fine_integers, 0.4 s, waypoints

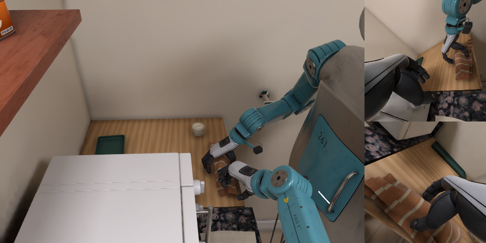R 311 -254 928, -5 0 -100, 100 -8 -5, 64, tips 15 7 124, 21 86 125, 4 86 125. L 333 -43 1068, 13 -22 -97, -49 84 -26, 35, tips 15 -21 124, 21 -72 125, 4 -71 125. Base. Camera 542 472 1704, -10 -79 -60, -99 13 0
31099,-25450,92790,-22791,-21053,557,6385,1514,746,12441,2120,8614,12533,390,8649,12543,33341,-4332,106834,-7941,29400,-3826,3520,1543,-2141,12423,2111,-7188,12511,384,-7134,12517,0,0,0

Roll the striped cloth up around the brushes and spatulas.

31098,-25448,92891,-22792,-21049,554,3467,1519,2244,12447,2117,7002,12538,392,7046,12553,33299,-4349,106863,-8003,29388,-3843,3547,1550,-2094,12453,2121,-7184,12531,385,-7172,12532,2,5,2
